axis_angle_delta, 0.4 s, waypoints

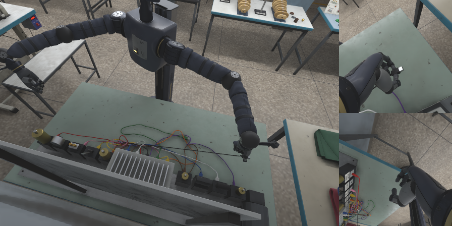R 657 -243 152, -24 91 -34, 9 -33 -94, 10, tips 18 29 107, 18 65 108, 6 43 74, -10 41 66, -22 40 59. L 191 816 65, 27 39 -88, 84 36 41, 4, tips 17 -33 106, 18 -59 108, 7 -46 63, -10 -43 56, -22 -42 50. Base. Camera 684 677 862, -46 -34 -82, -65 76 5

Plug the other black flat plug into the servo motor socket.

right position: -0.1 0.1 0.1; rotation: -0.76 -0.64 0.07 0.1; thumb: 0.0 0.0 -0.1; index: 0.0 0.1 0.0; middle: 0.0 0.0 0.0; ring: 0.0 0.0 0.0; little: 0.0 0.0 0.0
left position: -0.6 1.3 0.0; rotation: 0.45 -0.72 -0.52 1.0; gripper: 0.0; thumb: 0.4 -1.9 -1.1; index: 0.4 1.9 -1.3; middle: 0.0 0.0 0.0; ring: 0.0 0.0 0.0; little: 0.1 0.0 0.0
base: 0.0 0.0 0.0
